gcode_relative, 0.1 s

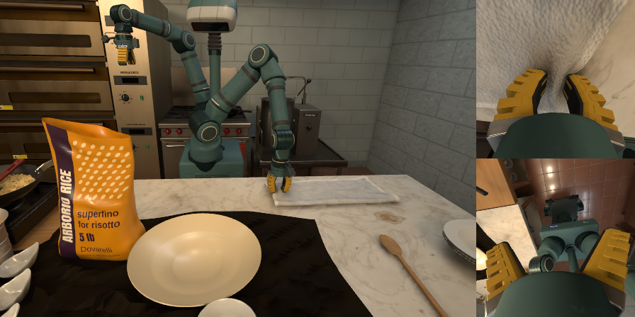R 390 48 448, 0 0 -100, 0 -100 0, 87. L -229 414 18, 0 0 -100, 100 5 0, 25. Camera 5 1302 490, -8 -93 -36, -100 8 2

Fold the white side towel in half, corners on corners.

T2 G91 G1 X0.0 Y-0.6 Z-0.3 A0.0 B0.0 C0.0 S18.2
